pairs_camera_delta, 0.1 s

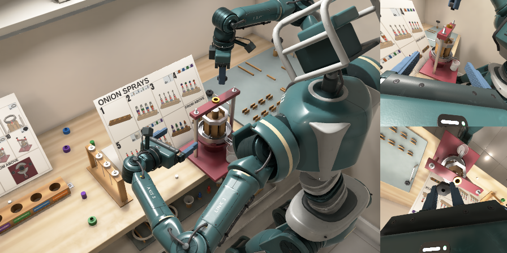R 106 -163 1309, 2 73 69, -12 68 -72, 29. L -35 39 1236, 58 -39 72, 81 37 -45, 109. Base. Camera 1057, -3 -74 -67

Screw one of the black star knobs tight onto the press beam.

R: position x=-31 y=+25 z=-24 rotation rx=-0.4 ry=-4.6 rz=-3.9 grip=-5 | L: position x=+0 y=+0 z=+0 | base forward=+0 left=+0 turn_left=+0.0
